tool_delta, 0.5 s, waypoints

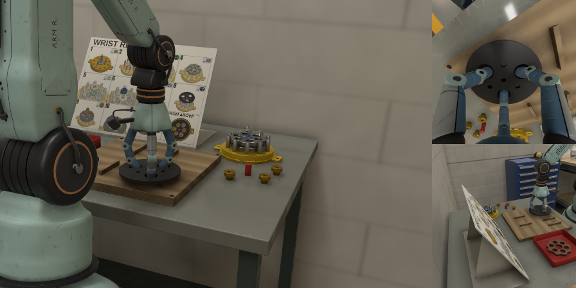R -125 366 940, 0 100 0, -20 0 98, 48, tips 0 -32 147, 28 16 147, -28 16 146. Base. Camera 409, 2 31 95, 100 -6 0

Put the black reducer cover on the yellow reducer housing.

R500500502500500500470t500514495i480489492m519490493 B500500500
